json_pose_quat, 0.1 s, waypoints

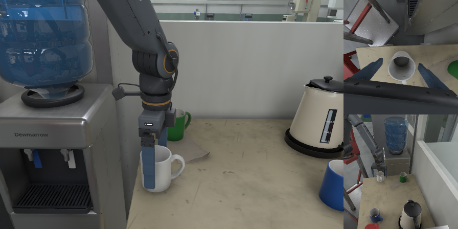R 495 57 62, -1 0 -100, 82 57 0, 128. Camera 167 -319 439, 65 64 -42, 71 -71 1
{"arm": {"position": [0.495, 0.057, 0.062], "rotation": [0.004, -0.463, -0.886, 0.000], "gripper": 0.128}}

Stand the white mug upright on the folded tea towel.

{"arm": {"position": [0.496, 0.057, 0.062], "gripper": 0.091}}
